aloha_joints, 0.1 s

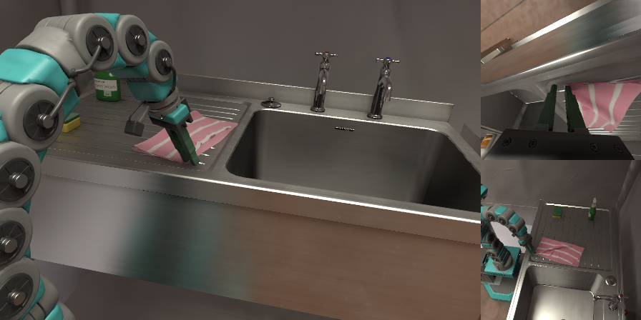R joints 9 -5 0 19 -11 31 15, 390 -119 915, 37 -24 -90, 47 88 -5, 16. Torso joints 200. Camera -303 -341 1259, 89 14 -43, 19 -98 7
[0.165, -0.083, 0.005, 0.330, -0.188, 0.549, 0.258, 0.20, 0.200]

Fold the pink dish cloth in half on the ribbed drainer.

[0.178, -0.087, 0.016, 0.333, -0.206, 0.549, 0.241, 0.20, 0.200]
